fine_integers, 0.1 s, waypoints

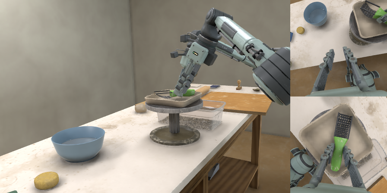R 678 -29 203, 27 20 -94, 68 -73 4, 30. L 552 194 263, 50 0 -86, 0 -100 0, 32. Camera 161 960 427, 56 -80 -21, -82 -57 -5
67811,-2915,20320,-28037,-11112,-5016,2964,55208,19361,26329,-30310,9,-8167,3168

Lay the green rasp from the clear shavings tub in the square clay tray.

67780,-2837,19184,-28027,-11120,-4984,2348,55232,19316,26310,-30351,181,-8211,3168
